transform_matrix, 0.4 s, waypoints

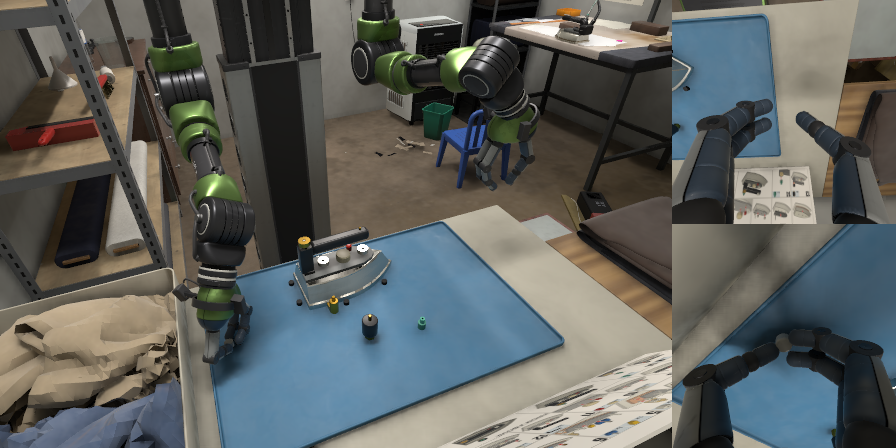R 473 -253 821, 0 0 -100, -81 58 0, 7, tips 0 -13 129, 12 13 131, -12 9 129. L 419 329 993, 0 0 -100, 15 99 0, 25, tips 0 22 145, 12 -21 147, -12 -21 146. Base. Camera 975 -220 1419, -76 26 -59, 36 93 -4
right matrix: -0.582 -0.813 0.000 0.473 -0.813 0.582 0.001 -0.253 -0.001 0.000 -1.000 0.821; gripper: 0.007; thumb: 0.000 -0.013 0.129; index: 0.012 0.013 0.131; middle: -0.012 0.009 0.129
left matrix: -0.988 0.153 0.001 0.419 0.153 0.988 -0.005 0.329 -0.001 -0.005 -1.000 0.993; gripper: 0.025; thumb: 0.000 0.022 0.145; index: 0.012 -0.021 0.147; middle: -0.012 -0.021 0.146
base: 0.000 0.000 0.000

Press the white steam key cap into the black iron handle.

right matrix: -0.582 -0.813 -0.006 0.465 -0.813 0.582 0.003 -0.227 0.001 0.006 -1.000 0.913; gripper: 0.000; thumb: 0.000 -0.011 0.127; index: 0.012 0.008 0.129; middle: -0.012 0.010 0.129
left matrix: -0.988 0.153 0.001 0.419 0.153 0.988 -0.005 0.329 -0.002 -0.005 -1.000 0.993; gripper: 0.026; middle: -0.012 -0.020 0.146
